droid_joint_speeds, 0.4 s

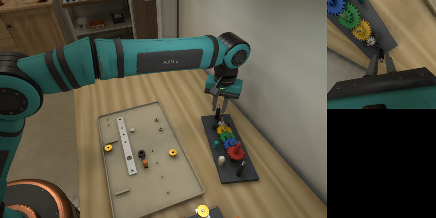R joints -9 31 67 0 82 -51, 946 141 864, -1 0 -100, -86 50 0, 21. Camera 674 -363 1381, 10 72 -69, 98 -18 -4

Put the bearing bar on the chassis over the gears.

[0.00, -0.22, 0.13, 0.00, 0.09, -0.16, 0.78]
